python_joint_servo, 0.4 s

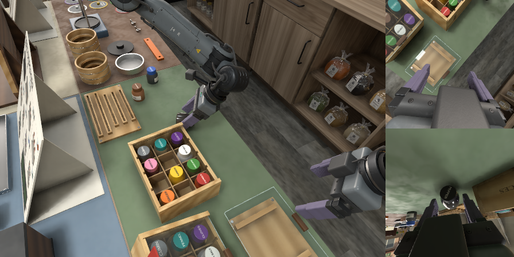R joints 17 12 -99 77 44 -104 -54, 211 -117 837, 13 -60 -79, 98 21 0, 62. L joints 30 40 -42 79 -80 -16 1, 430 228 969, -11 -41 -91, -97 25 0, 94. Torso joints 652. Base. Camera 711 61 1415, -61 -19 -77, -31 95 1
right.servo_j([0.291, 0.217, -1.732, 1.340, 0.765, -1.814, -0.946])
right.gripper.move(0.062)
left.servo_j([0.530, 0.692, -0.725, 1.374, -1.403, -0.278, 0.025])
left.gripper.move(0.094)
torso.move(0.652)
base.move(0.000, 0.000, 0.000)

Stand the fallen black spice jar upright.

right.servo_j([0.267, 0.201, -1.704, 1.291, 0.754, -1.775, -0.952])
